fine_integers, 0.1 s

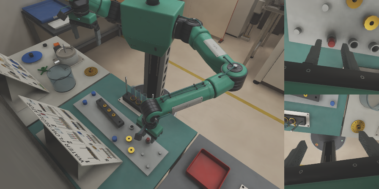R 481 -142 360, 0 0 -100, 0 -100 0, 110. L 661 255 55, 1 0 -100, -29 -96 0, 42. Camera 1052 388 826, -60 -26 -75, -42 91 2
48065,-14157,35988,31412,-8,-26,11000,66050,25542,5514,31071,-4628,91,4163

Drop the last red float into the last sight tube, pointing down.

48080,-14148,35981,31402,-6,-30,11000,66065,25533,4304,31075,-4627,84,4162
